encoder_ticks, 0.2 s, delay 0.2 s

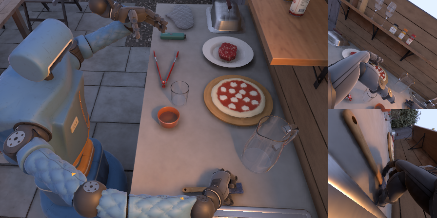R joints -64 143 60 47 -11 46 59, 796 -307 5, 67 7 -74, 5 99 14, 23, tips 16 19 107, 26 74 109, 6 44 75, -13 40 66. L joints 110 36 -34 130 57 -109 133, 497 138 339, 60 -73 -34, -77 -64 0, 96, tips 17 13 122, 29 -106 124, 6 -107 125, -18 -107 121. Torso joints 206. Camera 586 -653 840, -3 64 -77, 100 5 0
1315,3675,2727,2578,1922,2573,2716,23,16,19,107,26,74,109,6,44,75,-13,40,66,3295,2460,1662,3522,2691,802,3563,96,17,13,122,29,-106,124,6,-107,125,-18,-107,121,206

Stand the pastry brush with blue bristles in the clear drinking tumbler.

1312,3676,2729,2578,1924,2572,2715,17,17,22,107,26,66,109,6,44,74,-13,41,66,3295,2459,1662,3522,2691,802,3564,96,17,13,122,29,-106,124,6,-107,125,-18,-107,121,206
